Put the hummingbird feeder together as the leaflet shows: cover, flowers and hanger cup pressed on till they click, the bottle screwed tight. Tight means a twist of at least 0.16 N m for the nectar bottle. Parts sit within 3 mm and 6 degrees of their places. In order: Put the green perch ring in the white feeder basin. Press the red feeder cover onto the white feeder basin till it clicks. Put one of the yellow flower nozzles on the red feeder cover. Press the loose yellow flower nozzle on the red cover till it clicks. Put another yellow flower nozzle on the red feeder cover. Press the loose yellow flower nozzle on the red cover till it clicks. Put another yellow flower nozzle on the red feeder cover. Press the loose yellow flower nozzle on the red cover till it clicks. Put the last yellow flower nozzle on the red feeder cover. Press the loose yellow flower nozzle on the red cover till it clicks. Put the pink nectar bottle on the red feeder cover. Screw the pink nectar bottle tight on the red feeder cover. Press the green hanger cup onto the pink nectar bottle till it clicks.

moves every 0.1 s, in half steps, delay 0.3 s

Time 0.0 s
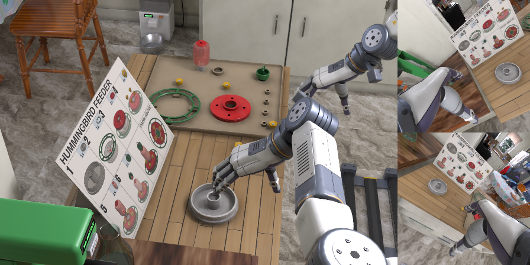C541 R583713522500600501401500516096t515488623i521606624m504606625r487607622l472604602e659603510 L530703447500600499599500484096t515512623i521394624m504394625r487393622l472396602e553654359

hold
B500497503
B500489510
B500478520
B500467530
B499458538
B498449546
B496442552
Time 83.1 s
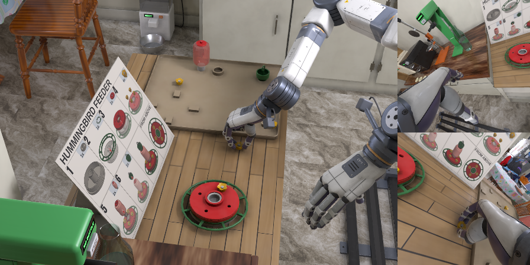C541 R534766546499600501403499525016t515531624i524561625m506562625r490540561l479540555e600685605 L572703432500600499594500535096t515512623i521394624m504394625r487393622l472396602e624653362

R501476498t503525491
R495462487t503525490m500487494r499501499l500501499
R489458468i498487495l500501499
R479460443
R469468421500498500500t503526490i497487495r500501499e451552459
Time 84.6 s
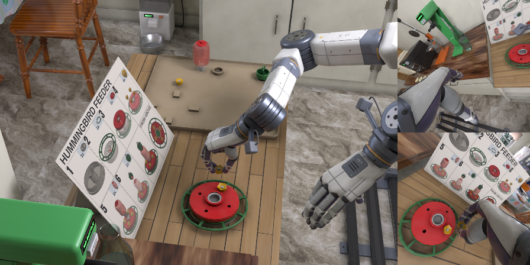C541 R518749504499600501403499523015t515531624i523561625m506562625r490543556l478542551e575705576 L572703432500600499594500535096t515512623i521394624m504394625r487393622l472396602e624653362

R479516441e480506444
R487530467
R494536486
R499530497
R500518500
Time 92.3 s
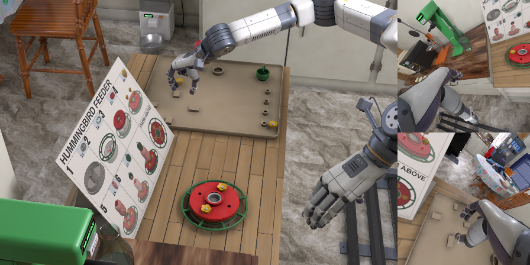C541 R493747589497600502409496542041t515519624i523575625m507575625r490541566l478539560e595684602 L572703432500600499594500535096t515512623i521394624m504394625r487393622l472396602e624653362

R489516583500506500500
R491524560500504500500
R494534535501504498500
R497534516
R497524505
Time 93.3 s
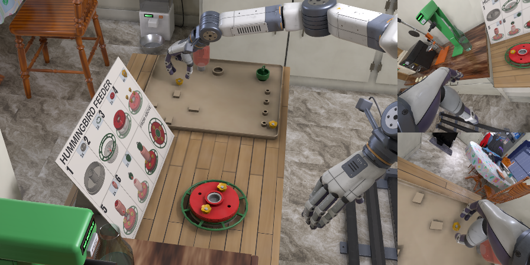C541 R489757623500600501413499549041t515519624i523575625m507575625r490541566l478539560e590690597 L572703432500600499594500535096t515512623i521394624m504394625r487393622l472396602e624653362

R498516499
R496530498
R496532498
R498524499
R500514500
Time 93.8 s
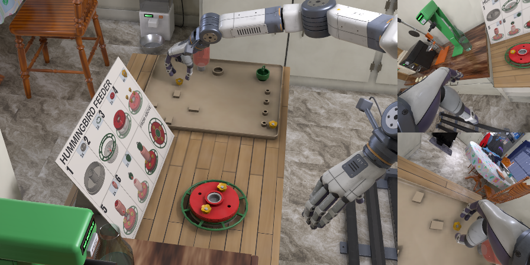C541 R489760623500600501413499549041t515519624i523575625m507575625r490541566l478539560e589691597 L572703432500600499594500535096t515512623i521394624m504394625r487393622l472396602e624653362

hold
hold
hold
Rt500506500i500496500m500496500
hold
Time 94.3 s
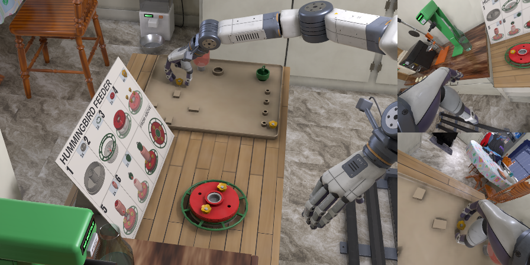C541 R489764623500600501413499549041t515519624i523575625m507575625r490541566l478539560e588694595 L572703432500600499594500535096t515512623i521394624m504394625r487393622l472396602e624653362

Ri500496500m500496500
Rt500505500i500496500m500496500
Rt500504500i500496500m500496500
Rt500504500i500496500m500496500
Rt500505500i500496500m500496500
Ri500496500m500496500
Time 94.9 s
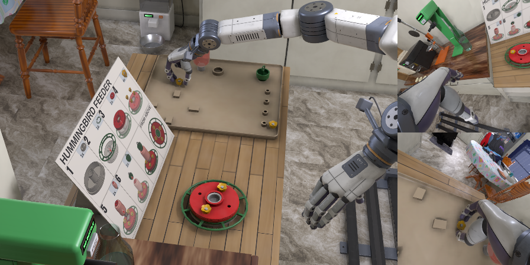C541 R489764623500600501413499549030t515525625i523570625m507570625r490541566l478539560e588694595 L572703432500600499594500535096t515512623i521394624m504394625r487393622l472396602e624653362

Rt500504500i500496500m500496500
Rt500499500i500498500m500501500
Rt501512496i500496498m500496498r500500499l500501499
Rt502523492i499491497m499491496r500500497l501500497
Rt503530487i498487495m499486494l501500497
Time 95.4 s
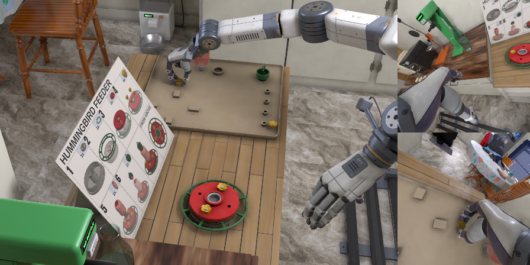C541 R489764623500600501413499549020t515530625i523564625m507565625r490541566l478539560e588694595 L572703432500600499594500535096t515512623i521394624m504394625r487393622l472396602e624653362

Rt503528488r500500497l501501497
Rt503526489i498486495r500500497l501501497
Rr500500497
Rr500500497l500500498
R500498500
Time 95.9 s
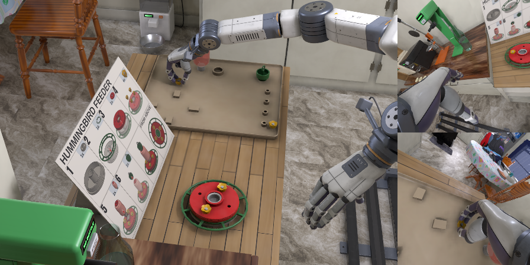C541 R489764623500600501413499549015t516534623i524564625m506564625r490540563l479539557e588694595 L572703432500600499594500535096t515512623i521394624m504394625r487393622l472396602e624653362

R499484497500498500500r500501497l500500498
R500468491500496500500
R504462469500492500500
R511466441499486502500t502526489i497486495r500501498l500501499
R515472414500480500500
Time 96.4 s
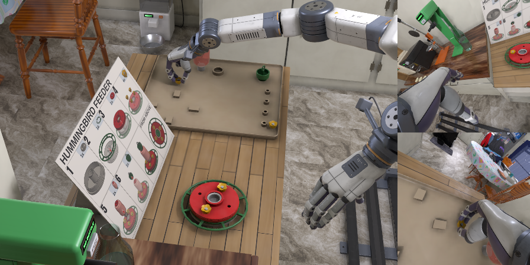C541 R489763623500600501413499549015t516534624i524564625m506564625r490541559l479540553e588693595 L572703432500600499594500535096t515512623i521394624m504394625r487393622l472396602e624653362

R516476397500476500500
R516482388500474500500r499501499l500501499
R515484385500474500500
R514486387500476500500
R514488387499476502500
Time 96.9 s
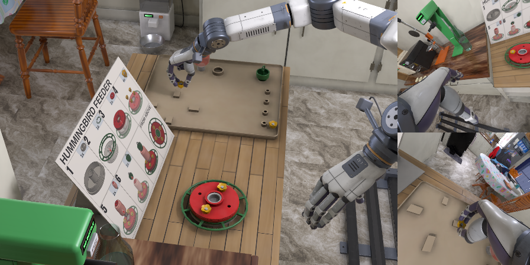C541 R492754603499600502406498534015t515534624i524564625m506564625r490542557l478541552e595686601 L572703432500600499594500535096t515512623i521394624m504394625r487393622l472396602e624653362

R514488387499474502500
R515488385500474500500e490504493
R515486385500474500500e483504490
R516488388500476500500e484510488
R517488386500476500500
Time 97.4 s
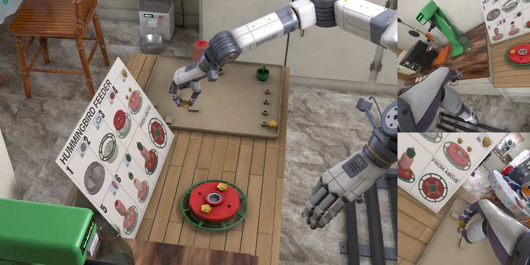C541 R495750573497600502401497512015t515534624i524564625m506564625r490543556l478542551e596685602 L572703432500600499594500535096t515512623i521394624m504394625r487393622l472396602e624653362

R517488386500474500500
R518490384499474502500
R517490386499474502500
R517494386499476502500
R517498386500476500500
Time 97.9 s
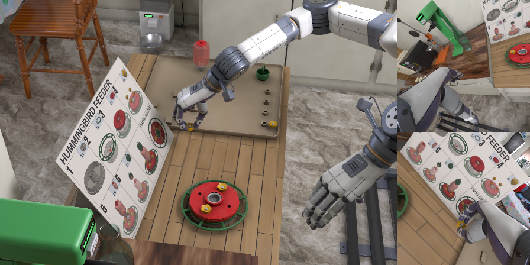C541 R500747543496600502401496489015t515534624i524564625m506564625r490543556l478542551e590689598 L572703432500600499594500535096t515512623i521394624m504394625r487393622l472396602e624653362

R518502389500474500500
R516504392499474502500
R515508400499478502500
R510514414499482502500e471520455
R508524437500486500500
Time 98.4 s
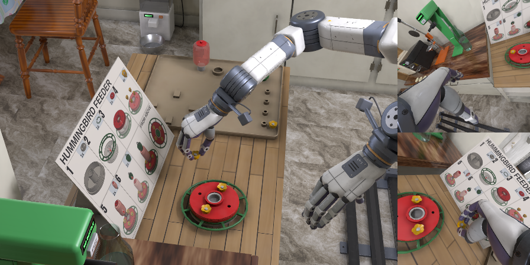C541 R504746514495600501406495466015t515534624i524564625m506564625r490543556l478542551e582697588 L572703432500600499594500535096t515512623i521394624m504394625r487393622l472396602e624653362

R505532462500490500500
R502532483500494500500
R500526496
R500514500t502525490i498485495m500486494
R502506501
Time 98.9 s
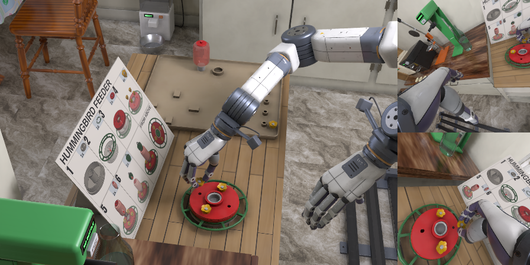C541 R506752496494600500411495454015t515534624i524564625m506564625r490543556l478542551e575703578 L572703432500600499594500535096t515512623i521394624m504394625r487393622l472396602e624653362

hold
hold
hold
R500502500
R500508500499500502500
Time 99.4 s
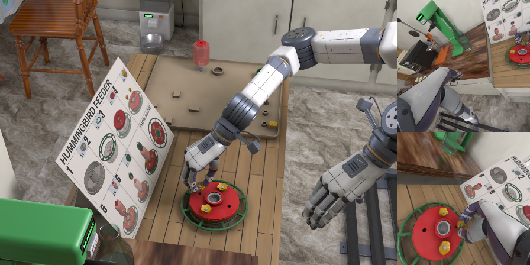C541 R506755496494600500412495453015t515533624i524563625m507564625r490543556l478542551e576705577 L572703432500600499594500535096t515512623i521394624m504394625r487393622l472396602e624653362

R502512501497500501500
R502512501
R502512501
R503512499
R501512498
R501512498
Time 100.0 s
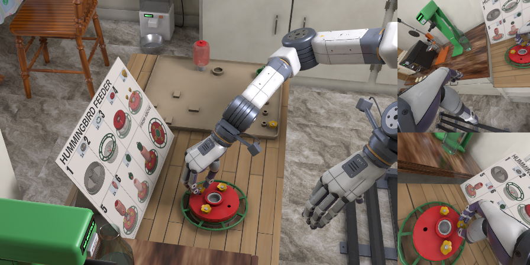C541 R506757496493600499412494454015t515533624i524563625m507564625r490543556l478542551e576705578 L572703432500600499594500535096t515512623i521394624m504394625r487393622l472396602e624653362

R500514500
R500516500
hold
R498500499500500500500
hold
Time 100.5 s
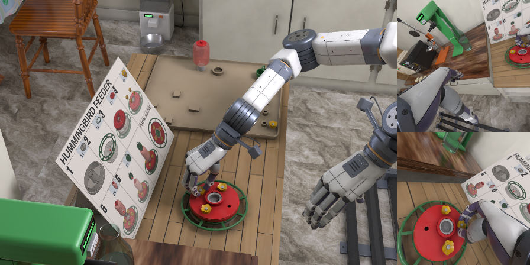C541 R507759496493600499412493454015t515533624i524563625m507564624r490543556l478542551e577706577 L572703432500600499594500535096t515512623i521394624m504394625r487393622l472396602e624653362

hold
R500502500
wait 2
Rt502519494i498490497m499491497
Rt501506498i499497499m500497499
Rt500499500i500501500m500501500
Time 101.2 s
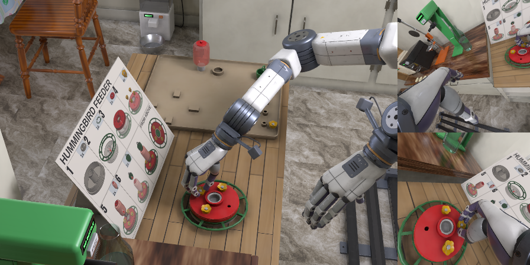C541 R507759496493600499412493454016t515532624i524563625m506564625r490543556l478542551e577706577 L572703432500600499594500535096t515512623i521394624m504394625r487393622l472396602e624653362

R502498501t500497500i500503500m500503500
R503488499t500494500i500505500m500505500
R501478498t500491500i500508500m500508500r500498503l500499501
R495472497498500504500t500493500i499505500r500498506l501498505
R487476494495500506500t500497500m500501500r500499504l500499504
R475484488494500508500r500500503l500500504
R468496484494500508500r500500502l501499504
R475508488
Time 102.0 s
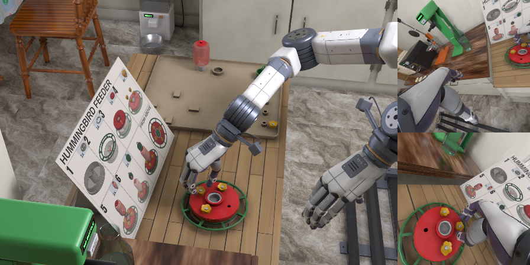C541 R507756496493600499412493454031t515524624i524570625m506571625r490541558l478541552e576705578 L572703432500600499594500535096t515512623i521394624m504394625r487393622l472396602e624653362

R489518495r500500502l501499503
R498526499r500500502
R502528501r500500502
R501526503m500500501r500500502
Rt500496501
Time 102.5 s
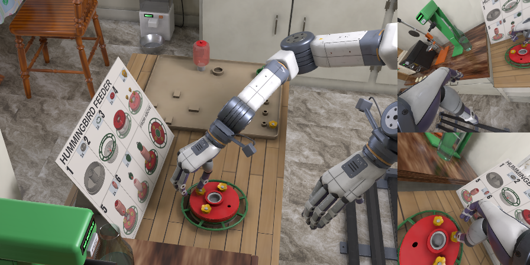C541 R501755493487599494412486454033t515523624i524571625m506571625r490541563l479539559e575707575 L572703432500600499594500535096t515512623i521394624m504394625r487393622l472396602e624653362

R499512502
R499500502t501494502
R499492502t501493502
R499486502t501493502
R502488501t500496501
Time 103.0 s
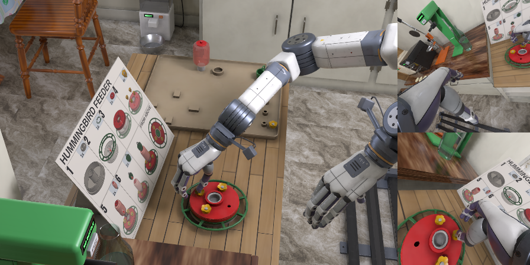C541 R501756493487599494412486454029t515527623i524571625m506571626r490541566l479539560e576708575 L572703432500600499594501535096t515512623i521394624m504394625r487393622l472396602e624653362

Rt500501500
Rt500503499
hold
hold
hold
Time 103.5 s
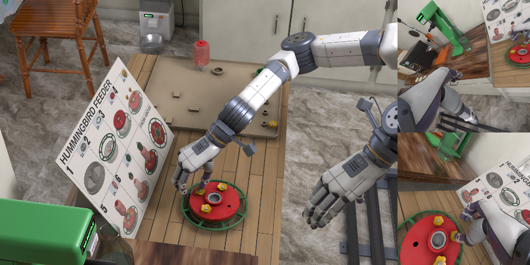C541 R501754493487599494412486454037t515519625i524571625m506571626r490541566l479539560e575707575 L572703432500600499594500535096t515512623i521394624m504394625r487393622l472396602e624653362

R502502501
R500506500
R500510500
R500512500
R500512500
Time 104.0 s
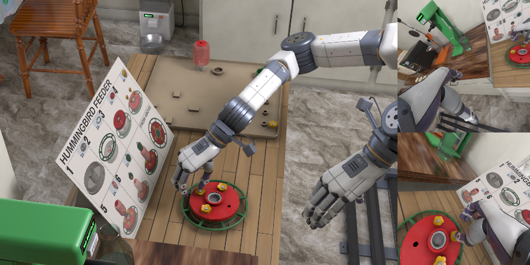C541 R501754493487599494412486454034t516522624i524571625m506571626r490541566l479539560e576707575 L572703432500600499594500535096t515512623i521394624m504394625r487393622l472396602e624653362

R500514500
R499518502t500501500
R497522501
R497524501
R497526501
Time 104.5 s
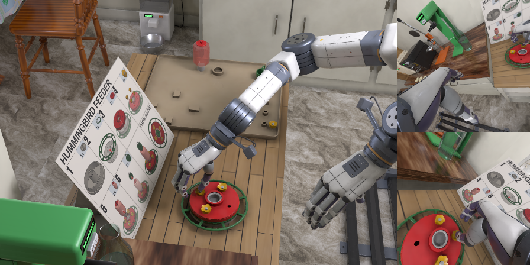C541 R501756493487599494412486454034t515522624i524571625m506571626r490541566l479539560e576708575 L572703432500600499594500535096t515512623i521394624m504394625r487393622l472396602e624653362

R497522501
R497516501
R496512500
R496506500t501500501
R498502499
